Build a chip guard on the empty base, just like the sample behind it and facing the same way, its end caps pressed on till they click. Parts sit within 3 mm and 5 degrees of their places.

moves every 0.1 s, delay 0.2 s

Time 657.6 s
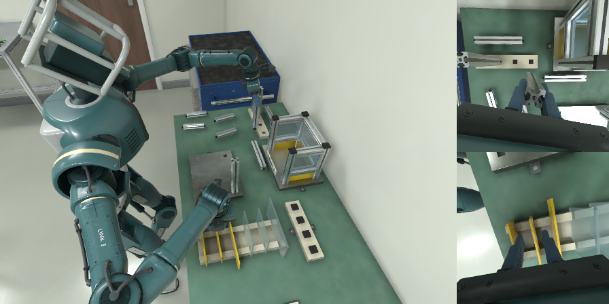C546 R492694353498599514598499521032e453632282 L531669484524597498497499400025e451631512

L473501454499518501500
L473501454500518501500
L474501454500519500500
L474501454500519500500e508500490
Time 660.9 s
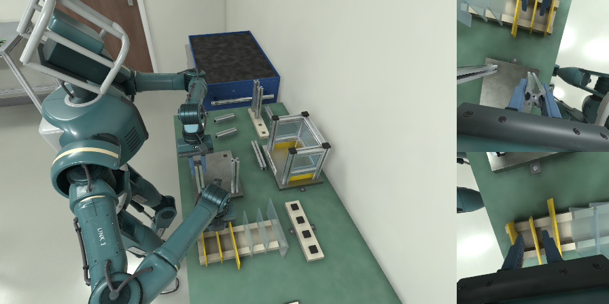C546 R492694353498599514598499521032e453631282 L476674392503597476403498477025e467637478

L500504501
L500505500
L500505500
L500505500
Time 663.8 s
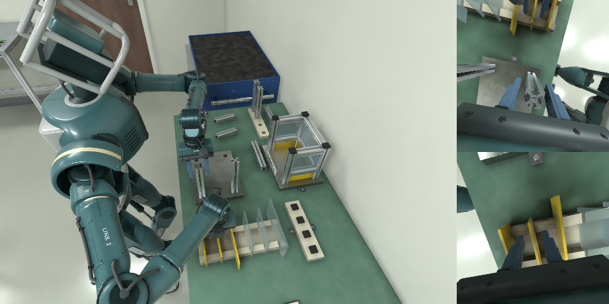C546 R492705353498599514598499521032e454633283 L476679393503597476403497477043e467640479

hold
hold
hold
hold
hold
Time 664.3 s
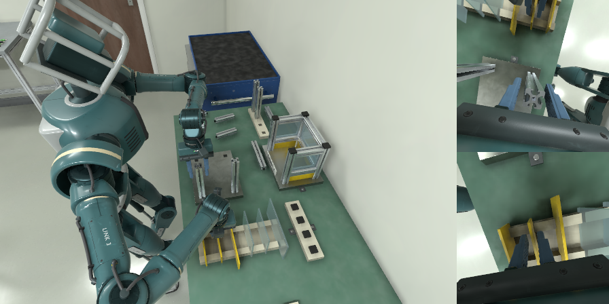C546 R492705353498599514598499521013e454633283 L476679393503597476403498477043e467640479

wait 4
L500500501
hold
hold
hold
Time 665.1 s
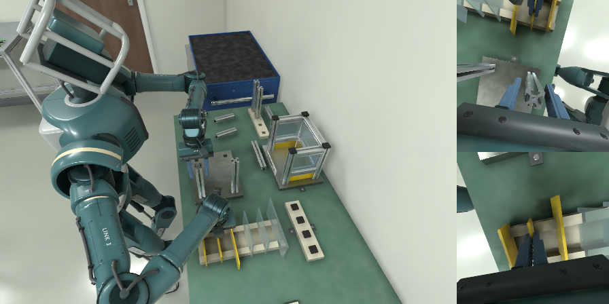C546 R492705353498599514598499521004e454633283 L476679393503597476403498477043e467640479

R500487500 L500487500
R500473501500501500500 L500473500500500500503
R501466506500506500500 L500462502500499500500
R502467512500511500500 L503459508500497500506
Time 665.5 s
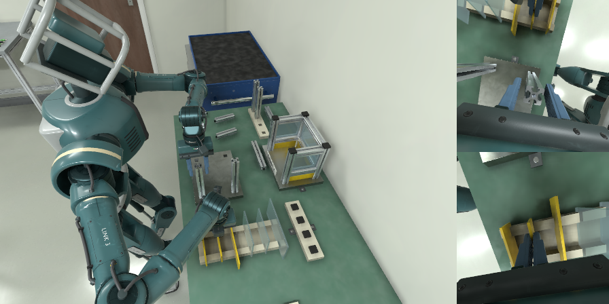C546 R492701353498599514598499521004e454633283 L476675394503597476403497477043e467639479

R503471517500515500500 L513472525500491500500
R503476518500517500500 L522490541500485500500
R503478519500518500500 L526498548500482500500
R503479520500518500500e516491512 L526500548500482500500
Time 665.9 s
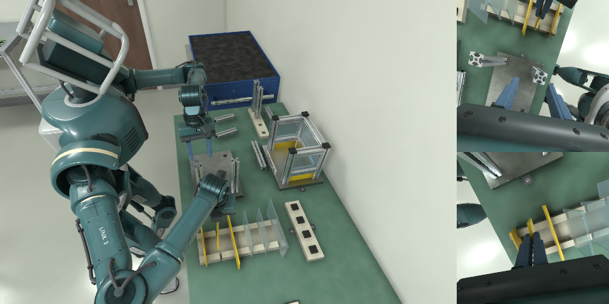C546 R493688358501599514600498503004e456630284 L480662401506597476405498468050e467631482

R503479519500518500500 L525500547500482500500
R503478519500518501500 L525500548500482500500
R503478519500518501500 L525500548500483500500
R503479519500518500500 L526500547501483500500
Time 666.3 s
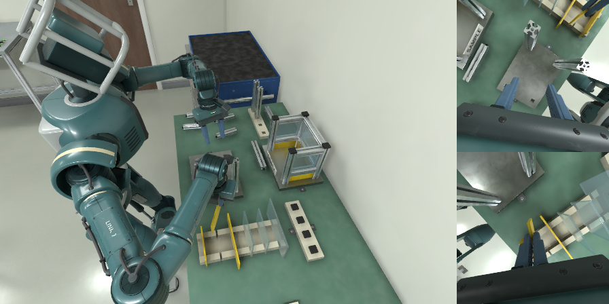C546 R494678366505599514597498475004e463627288 L491661423512597478418497443050e461632498

R503479519501519499500 L526500548501482500500
R503479518501519500500 L525499548500482499500
R503478518500518500500 L525499548500482499500e484496520
R503478519500518500500e515484520 L525500548500482500500
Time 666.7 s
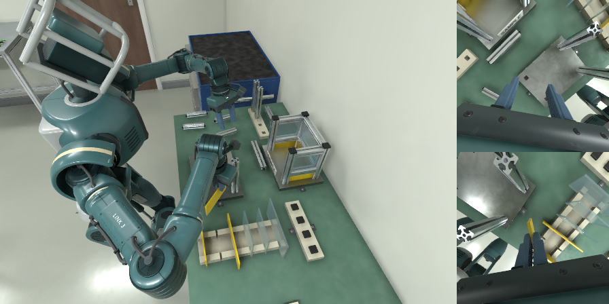C546 R495669375509599513586499449004e470623295 L502662444517597483436498423050e453632509

R503479519500518500500e514482521 L525500548500482500500
R503479518500518500500 L525500548501482500500
R503482518500518500500 L525500547501483500500
R503486518500518500500 L525499548500483499500
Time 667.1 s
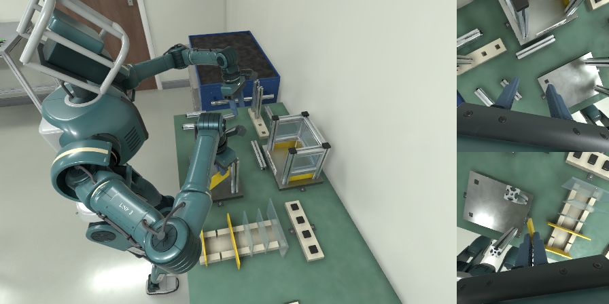C546 R496659383512599510569499427004e477617303 L513662466521597488459498409050e447631517

R502492519501518500500 L525499548500482499500
R502496519501518500500 L525499548500482499500
R503499518500518500500 L525499547500483499500
R503500517500517500500 L524499547501483500500
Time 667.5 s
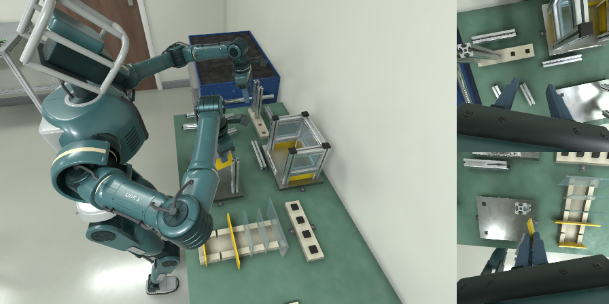C546 R497654391514599507546500411004e482612312 L523662488523597494485498401050e445630518

R502500513500514499500 L524499547501482500500
R501500509500510499500 L524500545501483499500
R500500505500505500500 L519503534501487499500
L512506522500492500500
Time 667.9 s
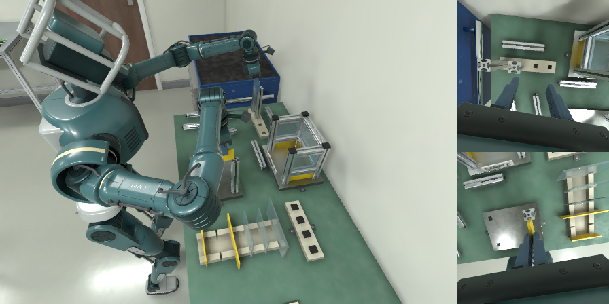C546 R498653398516599504524500403004e485609321 L533662509524597501512498401050e448628515

L506505510500496500500
L502501503501499499500
hold
hold
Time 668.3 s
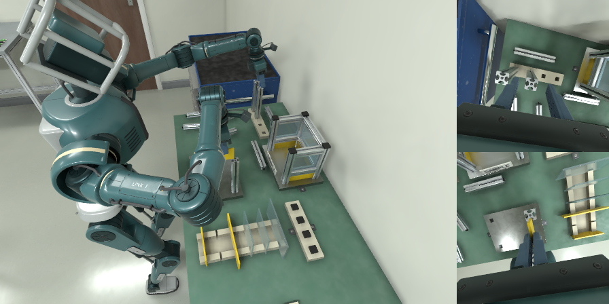C546 R498653399516599503521500402004e486609322 L538664518523597504523498403050e452626510

hold
R500503500
R500505500
R500505500
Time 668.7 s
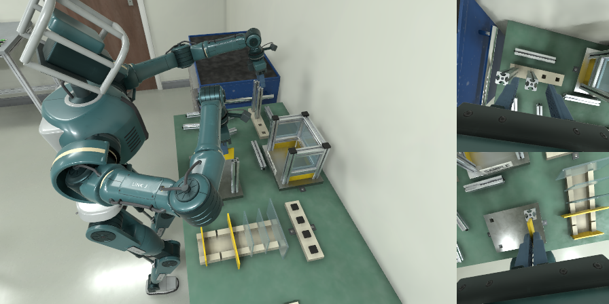C546 R498654399516599503521500402004e486609322 L538664518524597504523499403050e452627511

R500505500
R500505500
R500505500
R500506500
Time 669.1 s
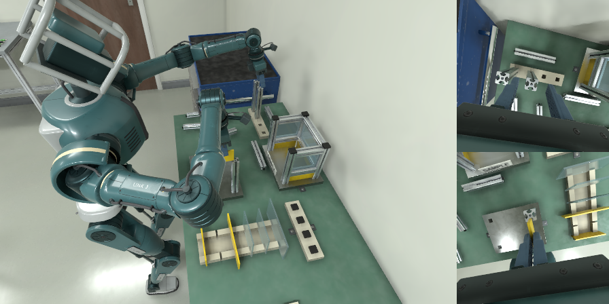C546 R498656399516599503521500402004e486610322 L538664518524597504523499403050e452627511

R500505500
R500503500
hold
hold
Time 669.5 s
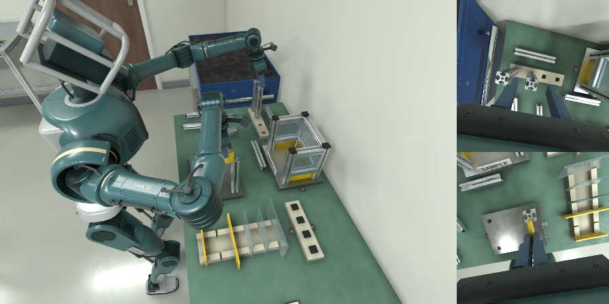C546 R498658399516599503521500402004e486611322 L538664518524597504523499403050e452627511

hold
R500509500e500501499 L500511499
R500519500e501505499 L499523499
R500525500 L500529500
R500527500 L501529500
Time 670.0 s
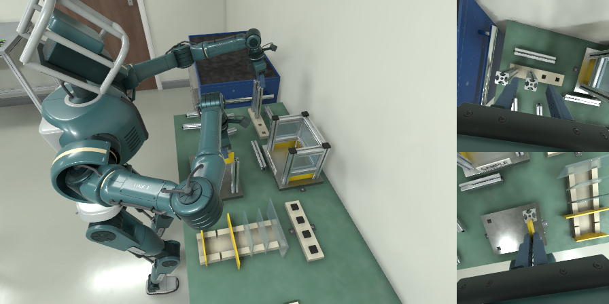C546 R498660399516599503521500402004e486611322 L538665518524597504523499403050e452628511

R500528499 L501526499e498509502
R499528499 L500521499500500500460
R499528500 L500511500499500500460
R500528500 L500504500499500500460
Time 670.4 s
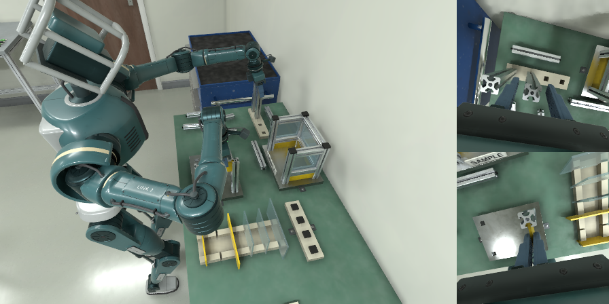C546 R498672399516599503521500402004e487617322 L538678518524597505523499403050e451633512

R500527500 L500500500500500500460
R500527500 L500499500500500500467
R500528500
R500527500 L500499499
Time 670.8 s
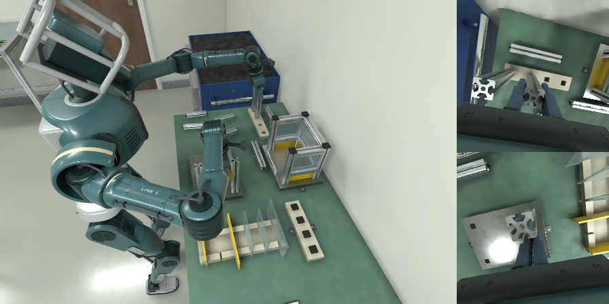C546 R498684399516599503521500402004e488623322 L538681518524597504523499403025e451634513

R500524500e501510501
R500521500e502506502
R500516500
R500511500
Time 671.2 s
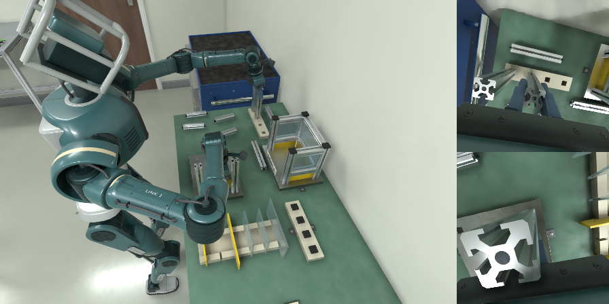C546 R499696399516599503521500402004e489629323 L537681518524597504523499403025e451635513

R499506500
hold
hold
hold
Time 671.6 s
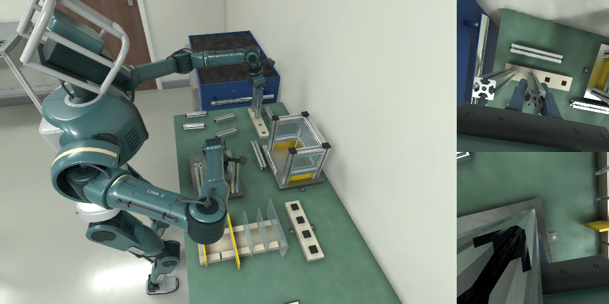C546 R499701399515599503521500402004e489631324 L537681518524597504523499403025e451634513

hold
L500499499
hold
hold
R500501499500500500519
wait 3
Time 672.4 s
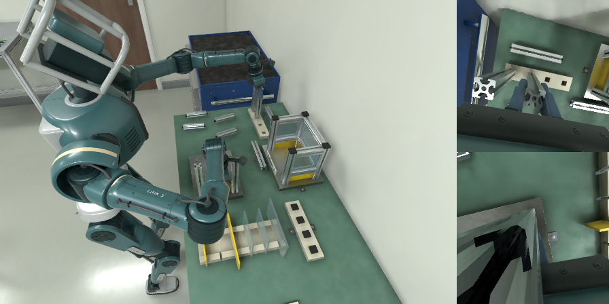C546 R498701399515599503521500402009e489631324 L537681518524597505523499403025e451634513

hold
hold
R500492500 L500492499
R500479500 L500480499
R501471497500497499509 L496474492
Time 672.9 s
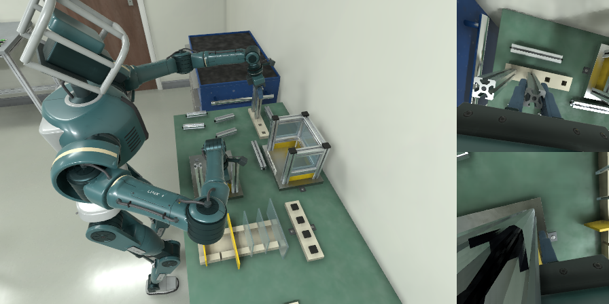C546 R498702399515599503521500402023e489631324 L537681518524597505523499403025e451634513

R502469492500491499500 L489476481500500500500
R502476488501486499500 L482483471
R502489485501483498500 L478492462
R503498484501482498500 L477499458
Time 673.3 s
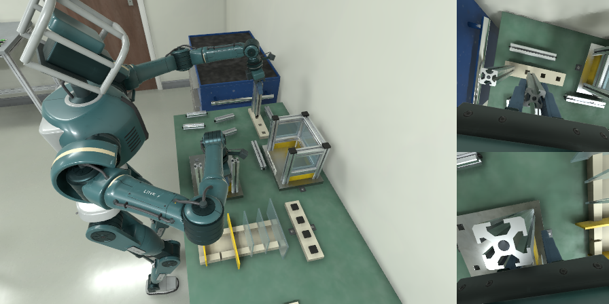C546 R499690397516599504527500404032e488626320 L536672513524597504523499403025e450631514

R503500484501482498500 L477501456e494501506
R503500485501483498500 L477500456
R502501485501482498500e487499480 L476500456
R502502485502482499500 L476501456
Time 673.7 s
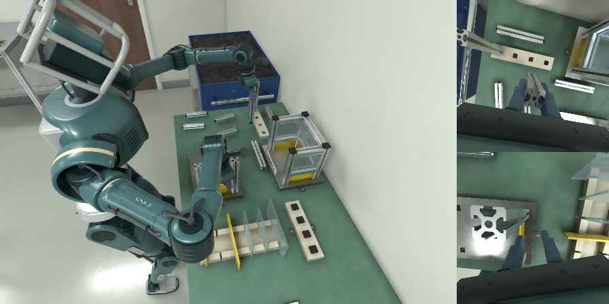C546 R500688390517598510552500415032e483625310 L526670495524597504523499403025e446632518

R502503484502482499500 L476502456
R502504484502482499500 L476503456
R502504484502482499500 L477502456
R502504484502482499500 L477502457
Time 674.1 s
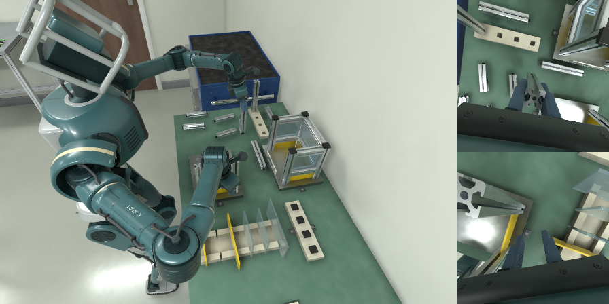C546 R501688384516597517573500432032e476626301 L516670476523597504523499403025e446633517

R501504484502482499500 L478502458
R501504485502482499500 L481504465
R502504485502482499500 L487506477
R502504484502482500500 L494506488
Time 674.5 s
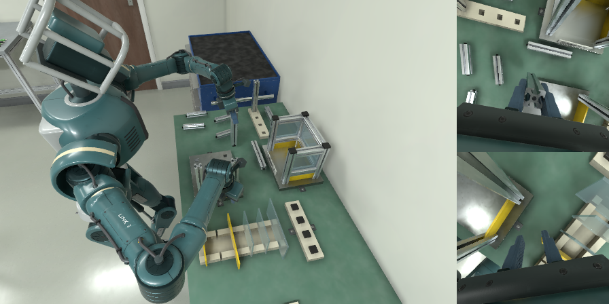C546 R502690377511596524589501455032e469628294 L506671456522597504523499403025e451635512

R501505484502482500500 L498504495
R502505484503482499500
R502504484503482499500
R501504483502482499500
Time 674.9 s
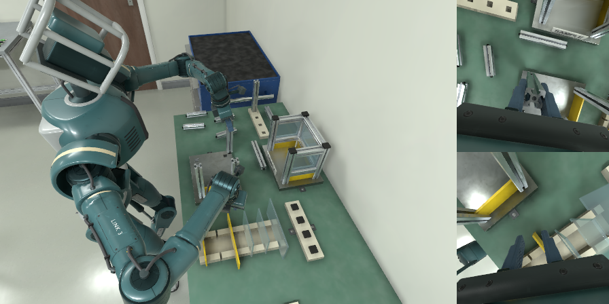C546 R503692370505596529598501481032e464629289 L503673449522597504523499403025e454636509

R501504484502482499500
R501503486502484499500
R501503489501488499500
R500502493500492500500
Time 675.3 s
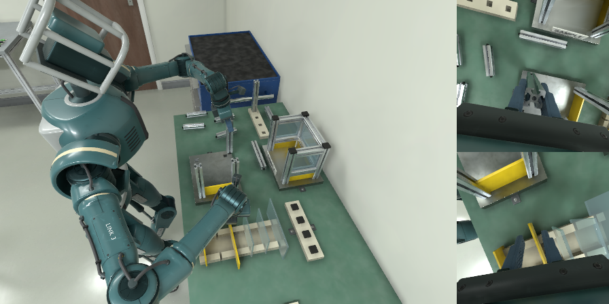C546 R503694363497594533600500508032e459630286 L503673449522597504522499403025e454636509

R500501497
hold
hold
hold
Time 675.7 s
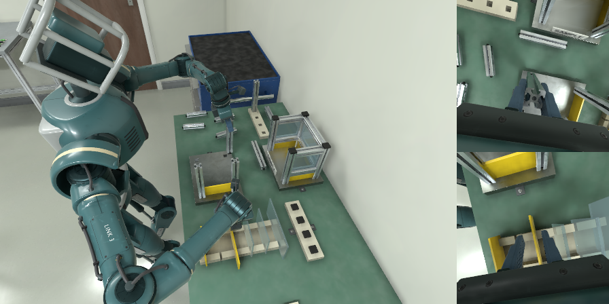C546 R504695359494594533598499521032e458631285 L503673449522597504523499403025e454636509

hold
hold
L500500501
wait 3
L499499499
L497500499
L495501499
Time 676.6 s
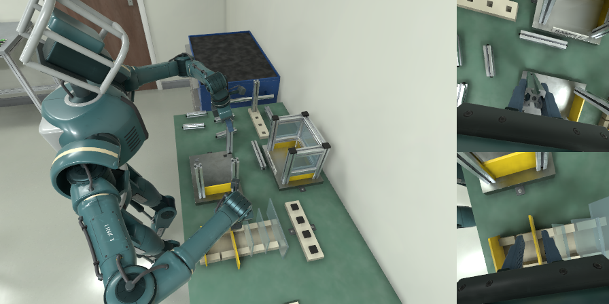C546 R504695359494594533598499521032e458631285 L503673450522597504522499403025e453636509

L495502499
L495502498
L495501498
L496501498
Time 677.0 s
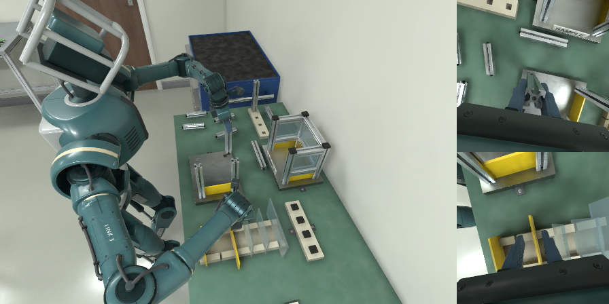C546 R504695359494594533598499521032e458631285 L501674449522597504523499403025e453637509

L496501499
L496502499
L496503499
L497504498
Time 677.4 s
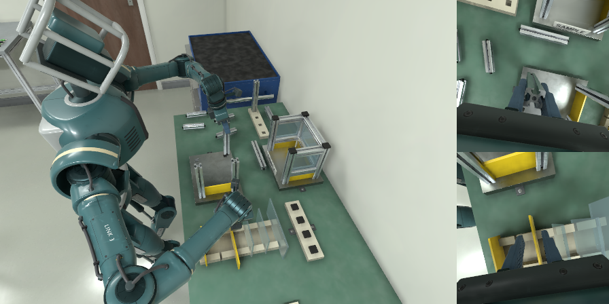C546 R504695359494594533598499521032e458631285 L499675448522597504523499403025e453637509

L499504499
L499504499
L499505500
L500505500499500500500
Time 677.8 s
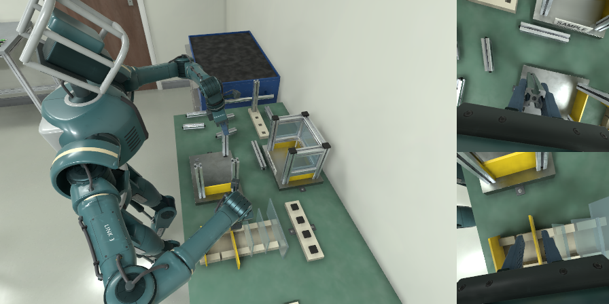C546 R504695359494594533598499521032e458631285 L498677448522597504523499403025e453638509

L500505499
L500504499
L500504499
L500504499
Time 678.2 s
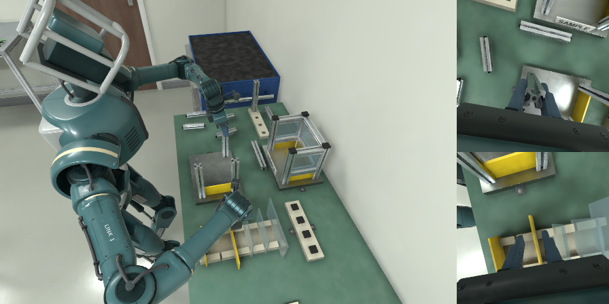C546 R504695359494594533598499521032e458631285 L498679448522597505523499403025e452640510

hold
hold
R500508500 L499501499499500500518
R500515499
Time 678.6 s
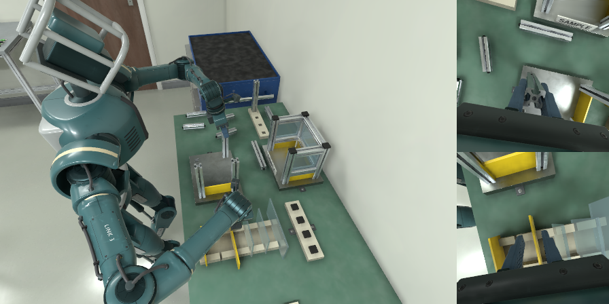C546 R504695359494594533598499521032e458631285 L498680448522597505523500403025e452640510

R500518499
R500518500
R500515500
R499512500e502500501
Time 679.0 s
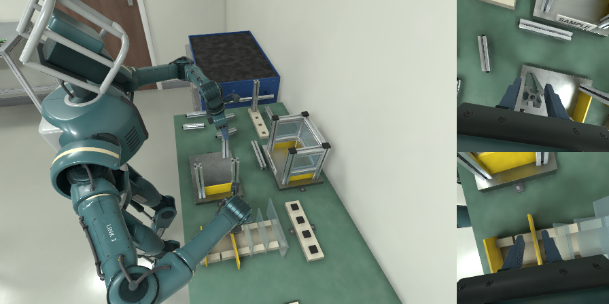C546 R504700359493594533598499521032e459632286 L498680448522597504523499403043e452641510

R500507500e502498501
hold
hold
R499499500500500500468
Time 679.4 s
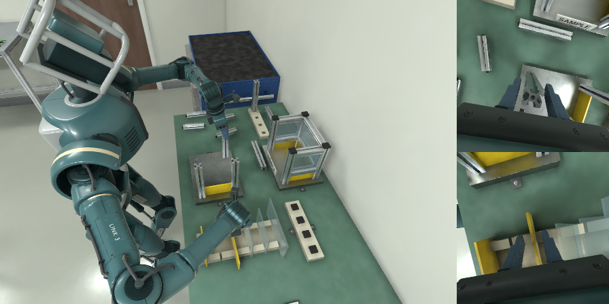C546 R504705359494594533598499521032e460633286 L498681448522597504523499403043e452641510

hold
R500500500
hold
hold
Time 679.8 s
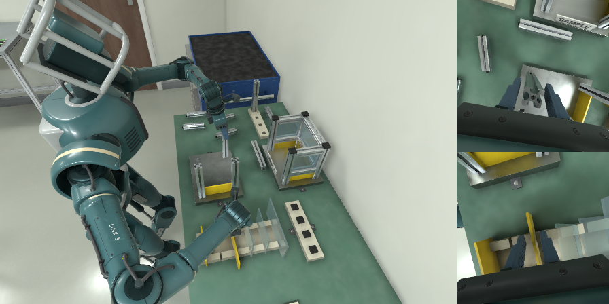C546 R504705359494594533598499521022e460633286 L498680448522597504523499403043e452641510

hold
hold
hold
R500487500 L500486500e502488500
R501472502 L500470501e503480500
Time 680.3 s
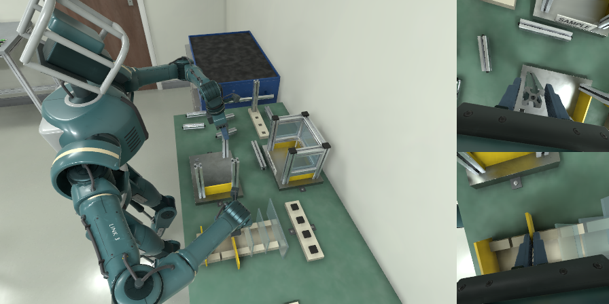C546 R504705359494594533598499521004e460633286 L498680448522597504523499403043e452641510

R500462508 L502459506e501472502
R500458515e502493500 L505458513501500500504e498468505
R500456523e510490508 L513472528e490478512
R499457529e516486511 L519490542
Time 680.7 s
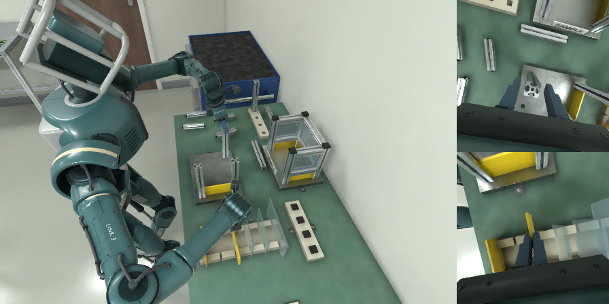C546 R504695361494594533598499521004e459630286 L498669449522597504523499403043e453633510

R500456532500500500500e519486515 L522498550
R499457532e520484518 L522500550
R499457532 L522500549
R500459533 L523499549
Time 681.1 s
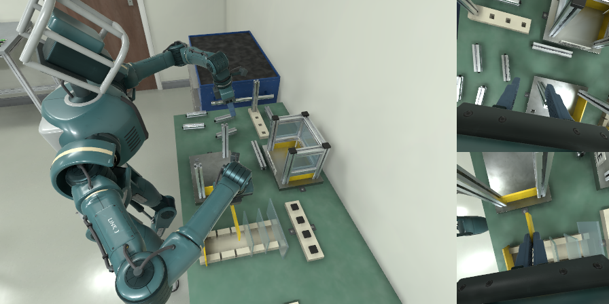C546 R503676372494594533598499521004e466625291 L505662465522597504523499403047e447627517

R499465538 L523500550
R498474544 L523500549500500500504
R498486549e523484536 L522499549
R499494553 L522499550
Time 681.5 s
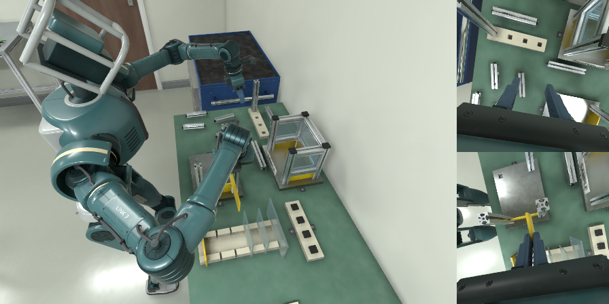C546 R502658387494594533598499521004e475617301 L515662487523597504523499403047e441628522

R498498553 L523499549
R498500553 L524499548
R498500552 L523499548
R498500550 L522499546501500499503
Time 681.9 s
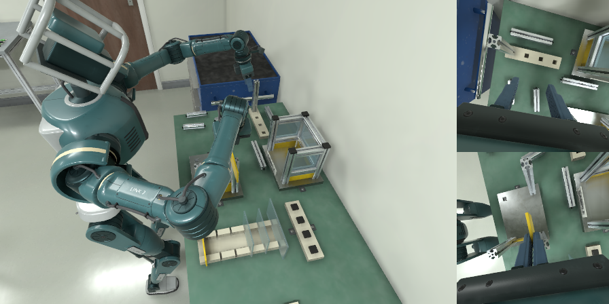C546 R501654410493594533598500521004e485611320 L524662510523597504523498403051e442627522

R499499541e506494536 L517503536
R499499528 L512505523501500499496
R499499513 L507504510
R500500504
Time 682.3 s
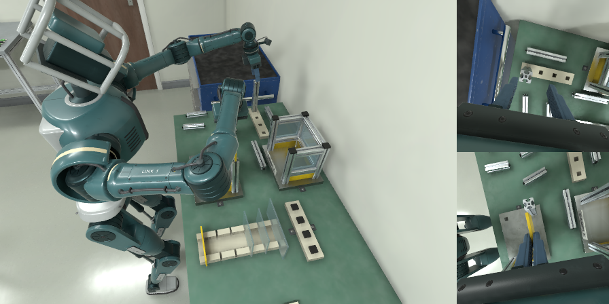C546 R500654431493594533598500521004e490609339 L533663530523597504523498403054e448625515

hold
hold
hold
hold
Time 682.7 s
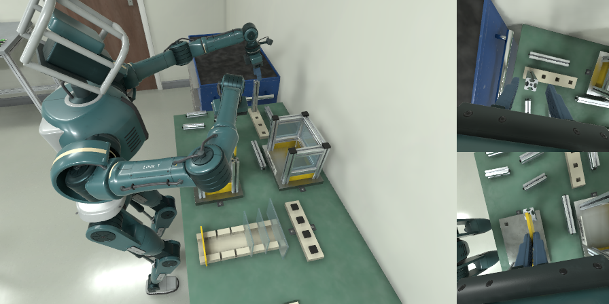C546 R500654435494594534598499521004e491609343 L535664532524597504523499403050e450625513

R500501499
R500502499
R499503499
R499504499
R499504500
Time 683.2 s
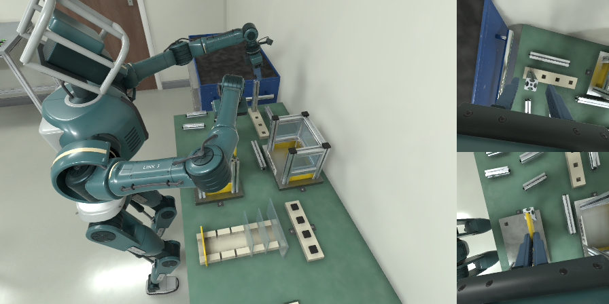C546 R500654435494594534598499521004e491609343 L535664532524597505523499403050e450625513

R499504500
R500505500
R500505500
R500504500
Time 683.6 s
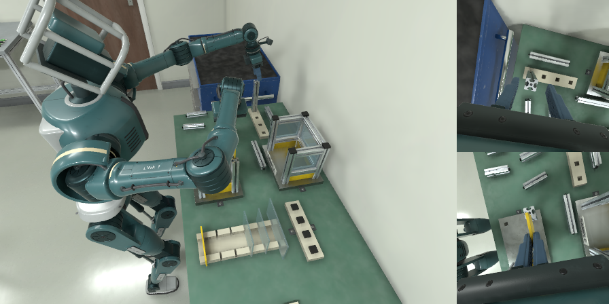C546 R499656435494594533598499521004e491610342 L535664532524597505523499403050e450625513

R500504500
R500504500
hold
hold
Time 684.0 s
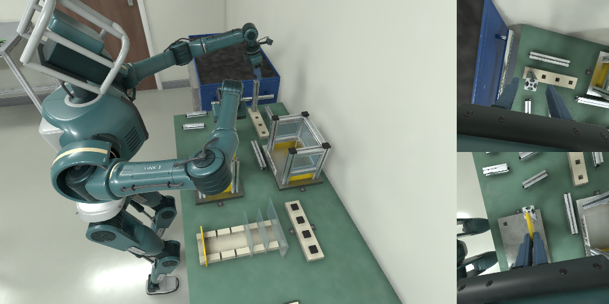C546 R499658435494594533598499521004e491611342 L534664532524597505523499403050e450625513

hold
R500510499 L499511500
R500520499 L498522500
R500525500 L499529500
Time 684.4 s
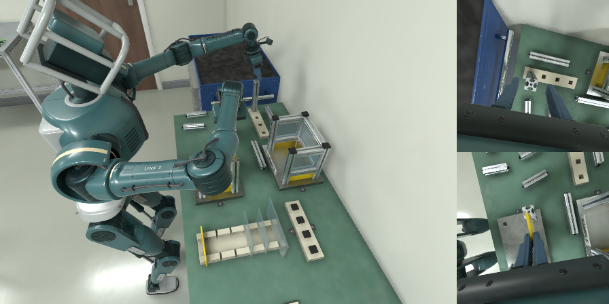C546 R499659435494594534598499521004e491611342 L535664532524597505523499403050e450625513

R500526500 L500529500499500500500e495512504
R500528500 L500526500e496508503
R500528500 L500520500500500500460e498509501
R500528500 L500511499500500500460e499505501
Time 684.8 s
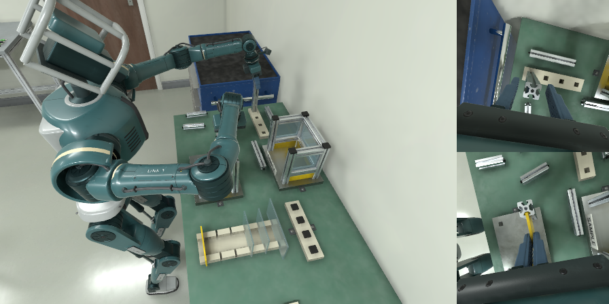C546 R500670435494594534598499521004e492616342 L534676532524597504523499403050e448630515

R500528499 L501504499500500500460e500503499
R500527499 L500500500500500500462e500500500
R500527500 L500500500e499498500
R500528500
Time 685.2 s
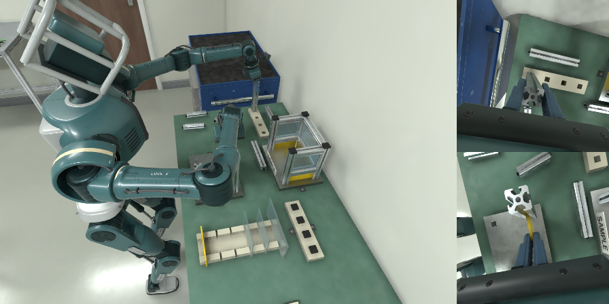C546 R500683435493594534598499521004e493622342 L534681532524597504523499403025e448633516

R500527500
R500525499
R500522499
R500516499
